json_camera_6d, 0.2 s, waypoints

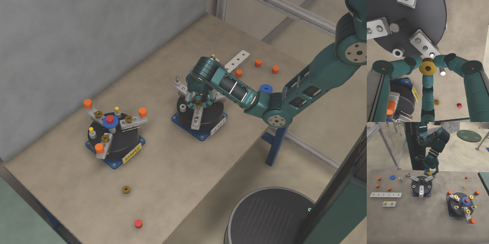R 55 -70 1352, -1 61 79, 13 79 -60, 22, tips 0 -19 153, 17 10 152, -18 10 152. Camera 1221, 1 -60 -80
{"arm": {"position": [0.055, -0.070, 1.352], "rotation": [0.991, -0.100, 0.089, 0.134, 0.785, -0.605], "gripper": 0.022, "thumb": [0.000, -0.019, 0.153], "index": [0.017, 0.010, 0.152], "middle": [-0.018, 0.010, 0.152]}}

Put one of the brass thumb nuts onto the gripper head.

{"arm": {"position": [0.055, -0.066, 1.367], "rotation": [0.993, -0.089, 0.079, 0.119, 0.793, -0.598], "gripper": 0.008, "thumb": [0.000, -0.008, 0.149], "index": [0.006, 0.004, 0.147], "middle": [-0.007, 0.001, 0.146]}}
